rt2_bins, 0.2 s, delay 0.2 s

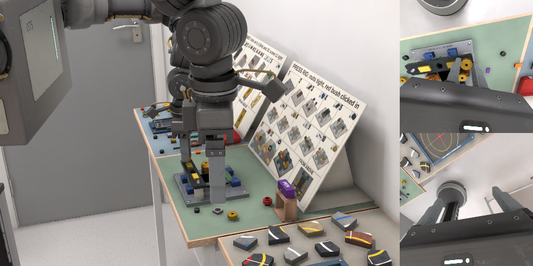R 487 -385 342, 0 0 -100, 0 -100 0, 110. L 396 254 75, 1 0 -100, 13 99 1, 25. Base. Camera 495 -1078 699, -4 92 -39, 100 2 -5

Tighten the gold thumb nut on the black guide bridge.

0 128 128 128 128 128 128 0 128 128 128 127 129 84 255 128 128 128
